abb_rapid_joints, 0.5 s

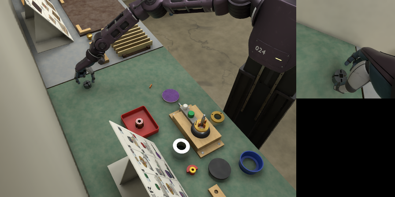R joints 59 68 -99 46 121 -17 5, 480 -581 35, 12 17 -98, 80 -60 0, 32, tips 13 8 105, 13 70 105, 6 36 63, -9 34 55, -18 33 50. Torso joints 798. Base. Camera 830 154 861, -45 -44 -78, -70 71 0
MoveAbsJ [59.0,67.8,-99.4,46.4,121.2,-16.7,4.6], vmax, fine, tool0;
g_MoveTo 32.3;
Set_thumb [12.8,8.4,104.6];
Set_index [12.9,70.2,105.2];
Set_middle [5.6,36.5,62.6];
Set_ring [-8.7,33.6,55.2];
Set_little [-18.3,32.9,49.7];
Set_torso [797.7];
Set_base [0.0,0.0,0.0];

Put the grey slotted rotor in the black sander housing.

MoveAbsJ [53.8,65.4,-92.9,41.9,126.6,-17.7,-4.4], vmax, fine, tool0;
g_MoveTo 30.7;
Set_thumb [12.9,10.8,104.6];
Set_index [12.9,67.8,105.2];
Set_middle [5.6,36.5,62.0];
Set_ring [-8.8,34.5,54.4];
Set_little [-18.0,32.8,49.8];
Set_base [-0.1,0.2,0.0];
